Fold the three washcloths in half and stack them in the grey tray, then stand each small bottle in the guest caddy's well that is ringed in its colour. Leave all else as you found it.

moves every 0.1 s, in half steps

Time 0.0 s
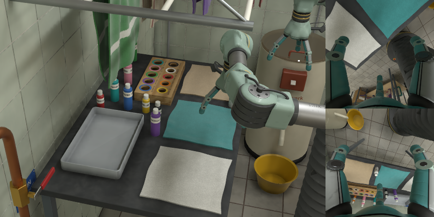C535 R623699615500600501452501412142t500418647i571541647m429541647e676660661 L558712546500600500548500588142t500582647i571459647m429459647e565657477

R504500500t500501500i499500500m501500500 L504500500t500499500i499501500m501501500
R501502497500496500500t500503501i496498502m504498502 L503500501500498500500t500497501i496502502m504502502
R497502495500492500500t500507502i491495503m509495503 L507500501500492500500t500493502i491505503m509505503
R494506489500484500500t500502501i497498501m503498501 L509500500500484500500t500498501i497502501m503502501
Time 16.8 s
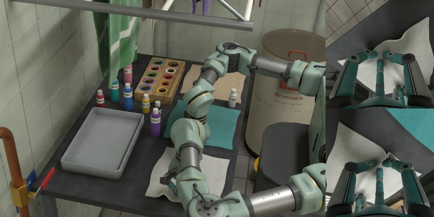C535 R533754537500600500597500477014t500485644i512507644m487507644e564692600 L522754494500600501403499523013t500515644i512493644m487494644e532703425

Rt500507497i489493494m511494494 L502506499t500490496i486507493m514507493
Rt500514493i482489488m519490488 L502504499t500486493i482510488m519510488
Rt500517491i480488486m520489486 Lt500489494i482509488m520509488
Rt500521488i476486481m523487482 L499504498t500487492i478511484m524511483
R503504501t500522486i475486479m523486480
Rt500522486i475485479m523486480 Lt500488493m524511484
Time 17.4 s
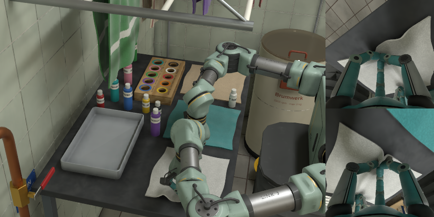C535 R533755537500600500597500477001t500488643i506505642m495504641e564692600 L523755494500600501403500523001t500507641i508497642m490497643e532704425

R503506501t500521487i476486480m522486481 L499506498i479510485m523510485
Ri477486481m522487482
Rt500520488i479486482m521487483 Li480510486m522510485
Rt500522486i477484479m523486480 Lt500484490i474513480m528513479
Rm524486479 L499504498t500483489i473514478m529514477
Lt500482488i472514477
L499506498
hold
hold
L499504498
hold
hold
Lm530514476
L499506498
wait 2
L499504498t500484489i473513479m528513478
R503504501 Lt500485490i474513480m527513480
Lt500487492i477511483m525511483
L499502498t500496498i488505493m514505493
Lt500510504i504496502m498496502
Lt500514505i510492504m492493504
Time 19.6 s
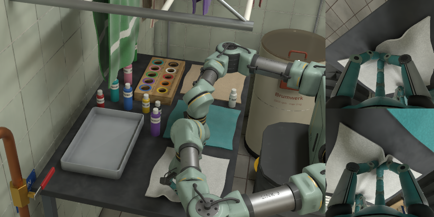C535 R533755537500600500597500477001t500488643i505505641m494504641e563692600 L523755494500600501403500523005t500510643i510496643m489496644e532703425

Ri476484478 Lt500516505i511491504m491491503
Lt500514504i511491504m491491504
Lt500513504i511492504m491492504
L502504499t500512503m492492503
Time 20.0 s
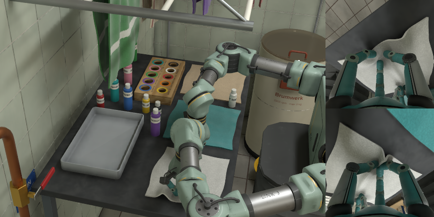C535 R533755537500600500597500477001t500488643i505505641m494504641e563692600 L522754494500600501403500523020t500519645i516491645m484492645e532703425

L502504499t500516503i514491503m488490503
L502502499t500516503i514491503m487489503
Lt500514503i514491503m488490503
Lt500510502m490492502
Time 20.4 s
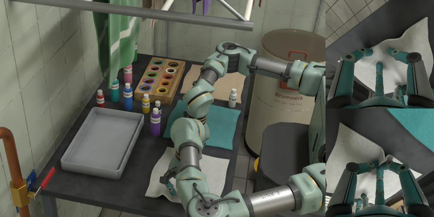C535 R533755537500600500597500477001t500488643i505505641m494504641e563692600 L522754494500600501403500523040t500529647i523486646m477485646e532703425

L502504499t500512501i513492501m487492501
L502502499t500511501
Lt500513501i515491501m486492501
Lm488493501
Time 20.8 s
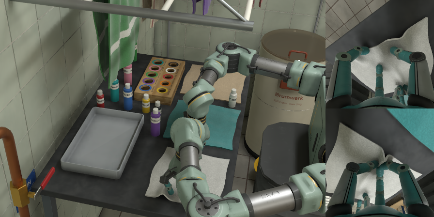C535 R533755537500600500597500477001t500488643i505505641m494504641e563692600 L523754494500600500403500523060t500537647i534480647m469481646e532703425

Lt500504500i505497500m495497500
Lt500489497i484510496m513508497
Lt500476493i468519489m527517490
Lt500467487i461523480m538523480
